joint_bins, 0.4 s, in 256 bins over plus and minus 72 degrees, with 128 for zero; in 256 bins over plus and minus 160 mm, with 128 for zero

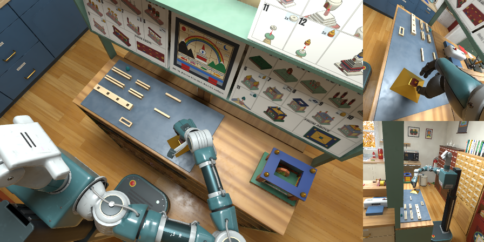R joints 66 73 -69 125 93 -56 -17, 422 -154 105, 0 0 -100, 43 90 0, 30, tips 15 24 125, 23 69 126, 6 70 125, -10 40 66, -22 39 60. Torso joints 693. Base. Camera 183 -367 1027, 30 26 -92, 57 -82 -5

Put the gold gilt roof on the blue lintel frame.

126 127 127 128 126 129 128 80 128 128 128 128 128 128 128 128 128 128 128 128 128 128 128 128 128 128 128
